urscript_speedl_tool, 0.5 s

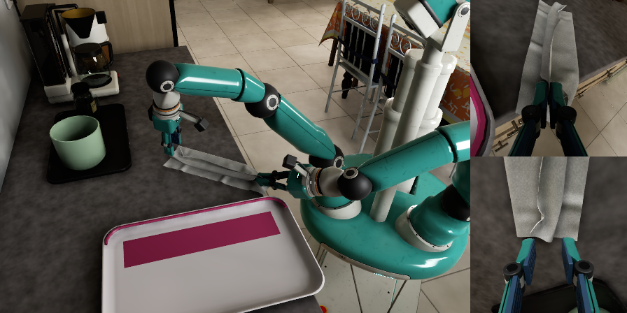R -172 599 800, -4 97 23, -35 20 -92, 30. L 66 634 697, -79 38 48, 33 -38 86, 2. Camera 659, 0 63 78, 100 1 0

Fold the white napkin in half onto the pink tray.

speedl(in_tool([0.012, -0.008, -0.022, -0.30, -0.04, -1.10]), a=5) # right
rq_move(176) # right
speedl(in_tool([0.000, 0.000, 0.000, 0.00, 0.00, 0.00]), a=5) # left
rq_move(255) # left
